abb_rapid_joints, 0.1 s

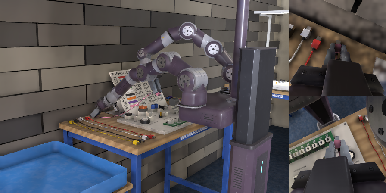R joints -28 39 5 82 -157 -81 33, 357 65 181, -55 14 -82, 25 97 0, 17. L joints -6 64 37 26 -65 18 79, 746 177 2, 71 20 -68, 27 -96 0, 17. Torso joints 738. Base. Camera -652 1317 479, 65 -74 -20, -75 -66 1
T_ROB_R: MoveAbsJ [-27.9,39.1,5.0,82.4,-157.1,-81.4,32.9], vmax, fine, tool0;
T_ROB_R: g_MoveTo 16.9;
T_ROB_L: MoveAbsJ [-6.1,64.2,36.6,26.2,-64.8,17.5,78.7], vmax, fine, tool0;
T_ROB_L: g_MoveTo 17.1;
Set_torso [738.0];
Set_base [0.0,0.0,0.0];

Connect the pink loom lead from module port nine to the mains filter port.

T_ROB_R: MoveAbsJ [-27.8,39.2,5.0,82.3,-157.1,-81.5,32.8], vmax, fine, tool0;
T_ROB_R: g_MoveTo 0.0;
T_ROB_L: MoveAbsJ [-6.0,64.7,36.0,26.5,-64.4,17.5,78.4], vmax, fine, tool0;
T_ROB_L: g_MoveTo 0.0;
